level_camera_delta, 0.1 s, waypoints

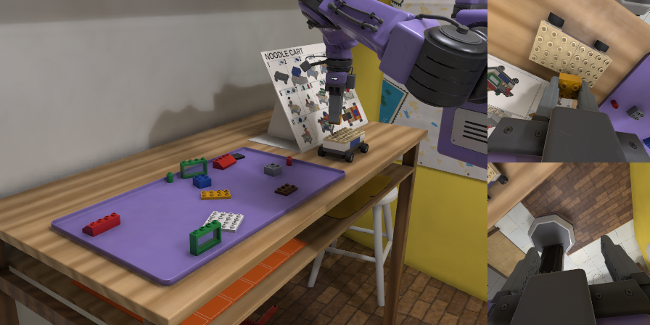R 574 121 1255, 0 100 0, 87 0 49, 94. L 249 316 1268, 0 100 -1, -34 -1 -94, 31. Camera 424, 0 34 94, 100 0 0

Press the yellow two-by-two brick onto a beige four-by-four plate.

R501500500500500500500 L547518520501532499490
